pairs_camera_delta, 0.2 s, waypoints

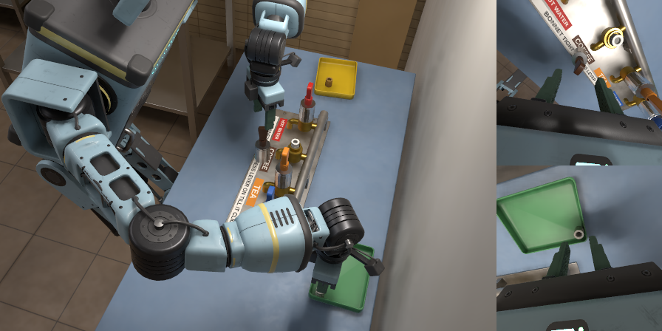R 158 235 1036, 0 63 77, -32 73 -60, 33. L 38 -121 1224, -1 63 77, 39 71 -58, 56. Base. Camera 1033, 0 -63 -77

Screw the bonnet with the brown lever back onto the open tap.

R: position x=+0 y=+6 z=+10 | L: position x=+1 y=+9 z=+10
